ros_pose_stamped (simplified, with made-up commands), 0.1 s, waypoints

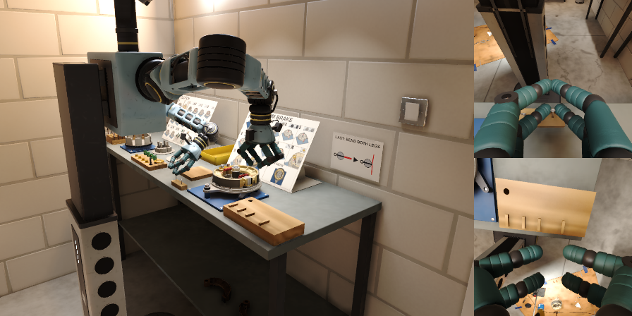R 301 -334 201, 0 0 -100, 18 -98 0, 20, tips 19 -18 109, 19 18 109, -19 18 108, -19 -18 109. L 250 156 76, -82 -3 -57, -4 100 0, 0, tips 18 4 131, 19 -8 131, -19 -10 131, -19 10 131. Base. Camera -308 -1103 527, 54 79 -29, 82 -57 0
right_pose: {position: {x: 0.3010, y: -0.3338, z: 0.2009}, orientation: {x: 0.996, y: 0.088, z: 0.000, w: 0.002}}
right_gripper: {position: 0.0196}
right_thumb: {thumb_x: 0.0185, thumb_y: -0.0180, thumb_z: 0.1095}
right_index: {index_x: 0.0186, index_y: 0.0179, index_z: 0.1090}
right_middle: {middle_x: -0.0186, middle_y: 0.0175, middle_z: 0.1085}
right_ring: {ring_x: -0.0186, ring_y: -0.0176, ring_z: 0.1088}
left_pose: {position: {x: 0.2504, y: 0.1556, z: 0.0760}, orientation: {x: 0.018, y: -0.887, z: 0.009, w: 0.462}}
left_gripper: {position: 0.0000}
left_thumb: {thumb_x: 0.0183, thumb_y: 0.0035, thumb_z: 0.1306}
left_index: {index_x: 0.0186, index_y: -0.0078, index_z: 0.1307}
left_middle: {middle_x: -0.0186, middle_y: -0.0100, middle_z: 0.1311}
left_ring: {ring_x: -0.0186, ring_y: 0.0099, ring_z: 0.1311}
base: {forward: 0.0000, left: 0.0000, turn_left: 0.000}

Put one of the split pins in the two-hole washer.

right_pose: {position: {x: 0.3009, y: -0.3337, z: 0.2009}, orientation: {x: 0.996, y: 0.088, z: 0.001, w: 0.002}}
right_gripper: {position: 0.0202}
right_thumb: {thumb_x: 0.0185, thumb_y: -0.0184, thumb_z: 0.1095}
right_index: {index_x: 0.0186, index_y: 0.0182, index_z: 0.1090}
right_middle: {middle_x: -0.0186, middle_y: 0.0171, middle_z: 0.1082}
right_ring: {ring_x: -0.0186, ring_y: -0.0172, ring_z: 0.1085}
left_pose: {position: {x: 0.2562, y: 0.1543, z: 0.1024}, orientation: {x: 0.018, y: -0.887, z: 0.008, w: 0.462}}
left_thumb: {thumb_x: 0.0183, thumb_y: -0.0075, thumb_z: 0.1246}
left_index: {index_x: 0.0186, index_y: 0.0092, index_z: 0.1217}
left_middle: {middle_x: -0.0186, middle_y: 0.0090, middle_z: 0.1221}
left_ring: {ring_x: -0.0186, ring_y: -0.0091, ring_z: 0.1221}
base: {forward: -0.0003, left: -0.0004, turn_left: 0.000}
